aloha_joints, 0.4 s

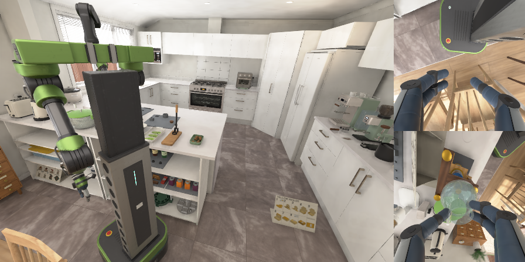R joints 7 60 76 -11 -96 -146, 773 -297 1353, 14 20 -97, -76 65 2, 33, tips 0 -25 144, 12 26 146, -12 26 146. L joints -4 -51 116 3 -105 4, 36 219 840, 0 0 -100, -100 0 0, 40, tips 0 29 145, 12 -28 146, -12 -28 146. Torso joints 767. Base. Camera -928 384 1675, 55 -71 -44, -78 -63 4
[-0.075, -0.890, 2.021, 0.049, -1.827, 0.074, 0.31, 0.000, 0.029, 0.145, 0.012, -0.028, 0.146, -0.012, -0.028, 0.146, 0.121, 1.046, 1.321, -0.199, -1.674, -2.549, 0.26, 0.000, -0.025, 0.144, 0.012, 0.026, 0.146, -0.012, 0.026, 0.146, 0.767, 0.000, 0.000, 0.000]

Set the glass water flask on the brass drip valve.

[-0.071, -0.889, 2.020, 0.046, -1.828, 0.070, 0.32, 0.000, 0.029, 0.145, 0.012, -0.027, 0.147, -0.012, -0.027, 0.147, 0.121, 1.048, 1.316, -0.200, -1.672, -2.549, 0.15, 0.000, 0.003, 0.133, 0.012, 0.000, 0.137, -0.012, 0.000, 0.137, 0.767, 0.000, 0.000, 0.000]
